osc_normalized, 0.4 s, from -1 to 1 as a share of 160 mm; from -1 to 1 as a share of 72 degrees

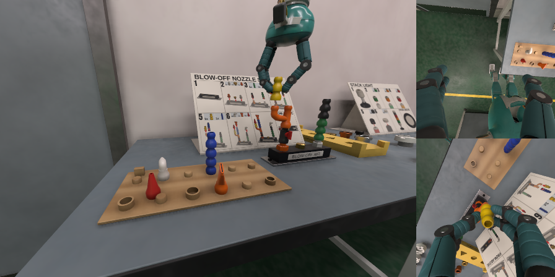R 482 -282 199, 3 3 -100, 80 60 5, 14, tips 0 -15 145, 12 17 147, -12 14 147. L 464 245 338, 0 0 -100, 0 -100 0, 126, tips 0 75 145, 12 -74 147, -12 -74 147. Base. Head -16 15. Camera 189 -25 164, 93 -26 -26, -27 -96 0

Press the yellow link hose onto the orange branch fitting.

[0.002, -0.007, -0.011, -0.001, -0.006, -0.007, 1.00, 0.000, 0.000, 0.000, 0.000, 0.000, 0.000, 0.000, 0.000, 0.000, 0.000, 0.000, 0.000, 0.000, 0.000, 0.000, -1.00, 0.000, 0.000, 0.000, 0.000, 0.000, 0.000, 0.000, 0.000, 0.000, 0.000, 0.000, 0.000, 0.000, 0.000]
